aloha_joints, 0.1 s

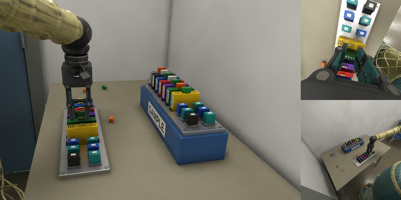R joints 131 57 52 135 -76 -74 -21, 521 -221 114, 0 1 -100, -100 0 0, 29. Torso joints 555. Base. Camera 542 -950 435, 24 90 -37, 97 -24 5
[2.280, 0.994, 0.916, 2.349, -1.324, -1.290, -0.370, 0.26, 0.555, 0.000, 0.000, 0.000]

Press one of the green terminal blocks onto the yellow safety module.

[2.291, 1.032, 0.897, 2.337, -1.336, -1.315, -0.449, 0.17, 0.555, 0.000, 0.000, 0.000]
